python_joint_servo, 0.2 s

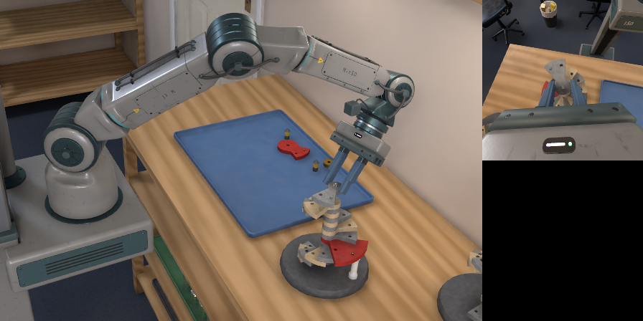R joints 33 50 20 68 -34 101 -25, 516 -276 233, -62 -17 -77, -27 96 0, 30. Torso joints 556. Base. Camera -186 -1152 1024, 40 73 -56, 89 -46 3
arm.servo_j([0.570, 0.875, 0.352, 1.187, -0.601, 1.758, -0.438])
arm.gripper.move(0.030)
torso.move(0.556)
base.move(0.000, 0.000, 0.000)

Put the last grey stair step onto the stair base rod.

arm.servo_j([0.569, 0.875, 0.352, 1.191, -0.601, 1.756, -0.435])
arm.gripper.move(0.021)
